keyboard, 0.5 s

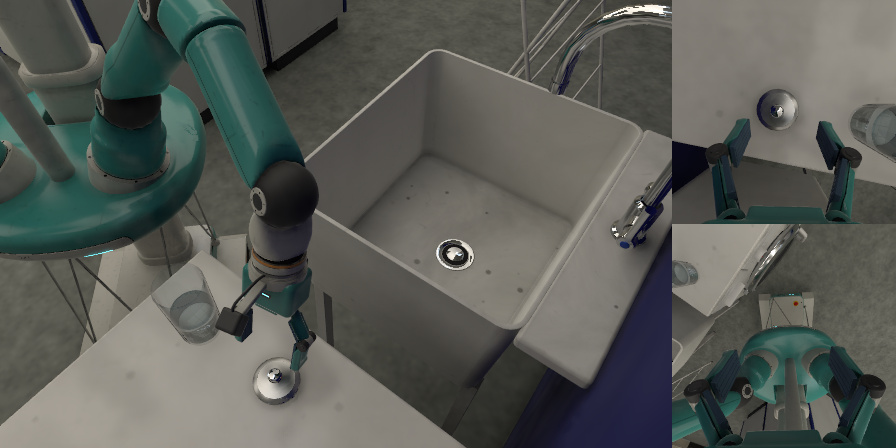R -543 336 385, 0 100 0, -99 0 -10, 96. L -111 608 265, -18 93 -33, -88 1 48, 75. Camera 980, -3 79 61, 100 4 0

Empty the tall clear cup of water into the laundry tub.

L> a19 r21 w68 k16 e3 j10 z21
